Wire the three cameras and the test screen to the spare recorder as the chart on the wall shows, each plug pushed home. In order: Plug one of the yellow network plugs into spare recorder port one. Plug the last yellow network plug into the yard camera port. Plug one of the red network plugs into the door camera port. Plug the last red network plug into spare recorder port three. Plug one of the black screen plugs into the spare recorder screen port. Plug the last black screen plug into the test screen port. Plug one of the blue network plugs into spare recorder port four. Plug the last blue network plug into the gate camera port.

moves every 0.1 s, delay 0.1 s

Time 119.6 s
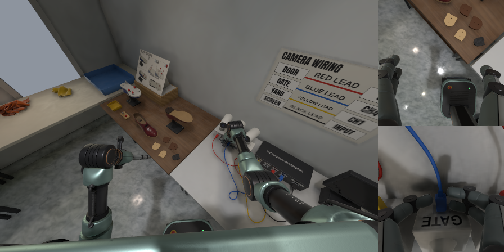C549 R567688370508599514424497565028t500476630i512520630m488523630e563619283 L433636318499591542600499506126t500575645i512426647m488426647e432632229

R492484491
R488477486501500499500
R479473476502500497500
R472475469503500496500
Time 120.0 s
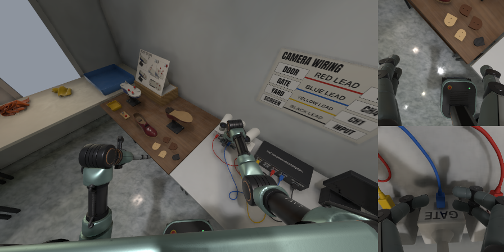C549 R564681366509598515424497565033t500474630i512525631m488524630e560623275 L433636318499591542600499506126t500575645i512426647m488426647e432632229

R473478468503500496500
R478483472503500496500
R485488481
R490493488501500499500
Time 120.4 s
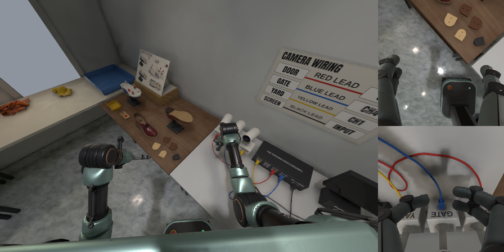C549 R554673354514597520423498564033t500474630i512525631m488524630e550628264 L433636318499591542600499506126t500575645i512426647m488426647e432632230

R495496494
hold
hold
hold
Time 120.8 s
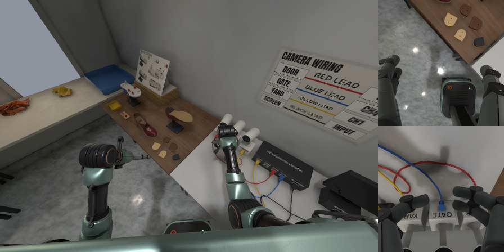C549 R552672352515597520423498564033t500474630i512525631m488524630e548628262 L433636318499591542600499506126t500575645i512426647m488426647e432632229

hold
hold
hold
hold
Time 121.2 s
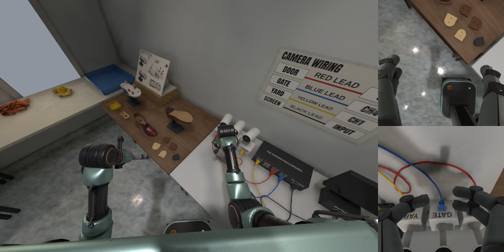C549 R552672352515597520423498564033t500474630i512525631m488524630e548628262 L433636318499591542600499506126t500575645i512426647m488426647e432632229

hold
hold
hold
hold
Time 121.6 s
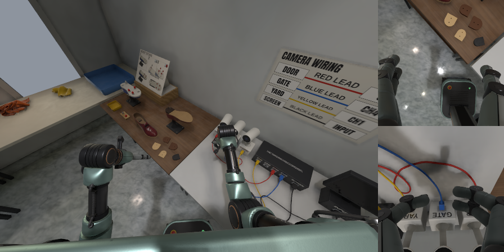C549 R552672352515597520423498564033t500474630i512525631m488524630e548628262 L433636318499591542600499506126t500575645i512426647m488426647e432632229

done
